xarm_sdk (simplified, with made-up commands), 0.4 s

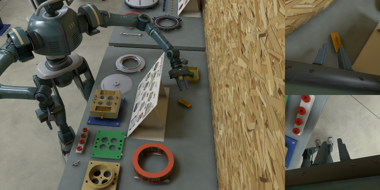R 459 -270 951, 0 0 -100, 0 -100 0, 26. L 616 458 895, 73 -21 -65, -27 -96 0, 28. Base. Camera 1465 -490 2019, -58 44 -68, 61 79 -1
right.set_servo_cartesian([459.2, -269.5, 951.2, 179.9, 0.1, -0.2])
right.set_gripper_position(201)
left.set_servo_cartesian([615.6, 457.8, 895.2, 179.6, -49.7, -15.3])
left.set_gripper_position(216)
base.move(0.0, 0.0, 0.0)

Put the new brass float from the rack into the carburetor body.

left.set_servo_cartesian([638.4, 440.7, 882.6, 179.5, -49.7, -16.6])
base.move(0.1, -0.2, 0.0)
